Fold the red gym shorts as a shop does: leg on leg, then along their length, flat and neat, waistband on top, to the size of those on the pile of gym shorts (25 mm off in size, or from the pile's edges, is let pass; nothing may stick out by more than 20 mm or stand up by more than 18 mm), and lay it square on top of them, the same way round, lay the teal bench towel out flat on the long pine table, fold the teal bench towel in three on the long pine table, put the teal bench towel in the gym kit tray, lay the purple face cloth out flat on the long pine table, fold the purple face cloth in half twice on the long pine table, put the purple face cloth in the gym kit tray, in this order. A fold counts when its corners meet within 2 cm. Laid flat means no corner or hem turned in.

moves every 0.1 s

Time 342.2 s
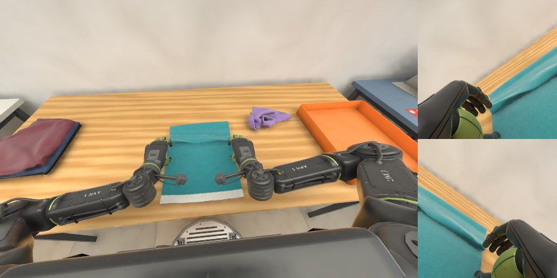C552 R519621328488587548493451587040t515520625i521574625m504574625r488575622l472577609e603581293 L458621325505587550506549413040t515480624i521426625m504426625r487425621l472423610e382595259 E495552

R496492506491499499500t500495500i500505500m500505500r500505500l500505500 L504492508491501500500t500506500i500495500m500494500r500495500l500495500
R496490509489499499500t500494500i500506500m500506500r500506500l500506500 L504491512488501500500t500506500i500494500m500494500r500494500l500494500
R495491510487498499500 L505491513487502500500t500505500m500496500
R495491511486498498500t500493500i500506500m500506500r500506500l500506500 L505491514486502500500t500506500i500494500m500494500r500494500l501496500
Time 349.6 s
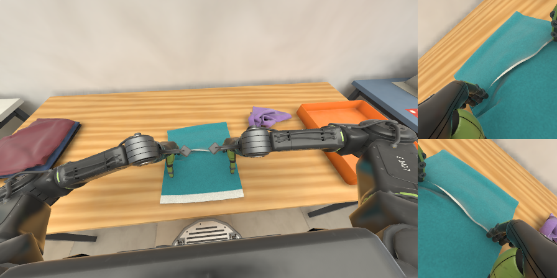C552 R515623318496599485483514598089t515495625i521599626m504599625r487599622l472598606e600569300 L464624314506599486497486401089t514505625i521401625m504401625r487401622l473403606e388589274 E495552

R499490499 L500483500500499500500m501502500
R500488499 L500482500500498500500m500501500
R501489499 L499485501500497500500
R500489500 L498488508m500499500
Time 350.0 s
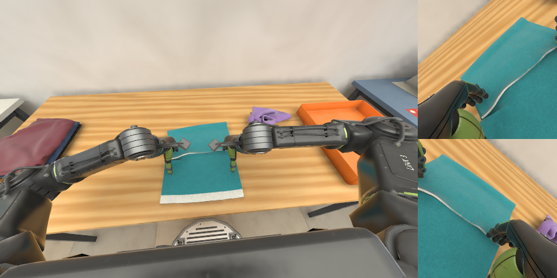C552 R515619318496599485483514598089t515495625i521599626m504599625r487599622l472598606e600567301 L464617315507599486500486401089t514505625i521401625m504402625r487401622l473403606e389587277 E495552

R499489502 L498490516
R499489503 L496493524
R500490505 L495495529
R500490505 L494497530e501493506
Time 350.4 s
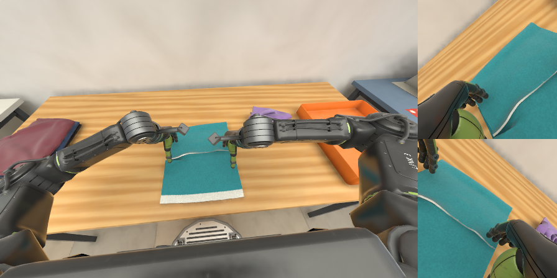C552 R515615320496599485483514597089t515495625i521599626m504599625r487599622l472598606e600565301 L462615327507599486500485401089t514505625i521401625m504401625r487401622l473403606e390585280 E495552

R500491505 L495500529e502494506
R499492505 L494504528
R499493506 L494507526
R500494504 L495509518
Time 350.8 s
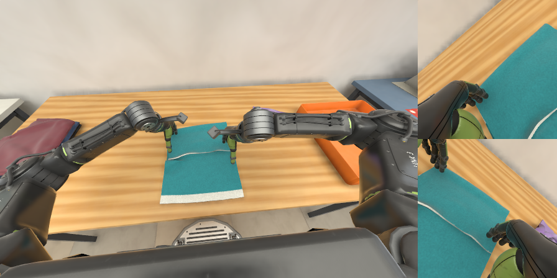C552 R515612323496599485483514598089t515495625i521599626m504599625r487599622l472598606e599563302 L460618338507599486500485401089t514505625i521401625m504401625r487401622l473403606e391583282 E495552

R500496501 L497510510
R500497500 L499511503
L500511500
L500513500
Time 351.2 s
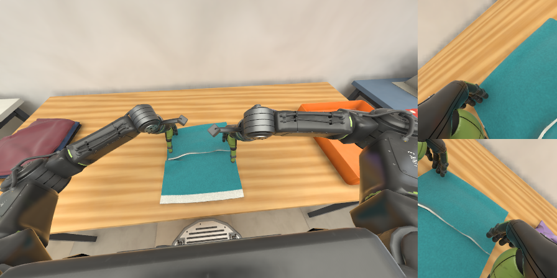C552 R515611323496599485483514598089t515495625i521599626m504599625r487599622l472598606e599562302 L459623340507599486500486401089t514505625i521401625m504401625r487401622l473403606e392585281 E495552

R500499499 L500512500
L500507499
L500502499
hold
hold
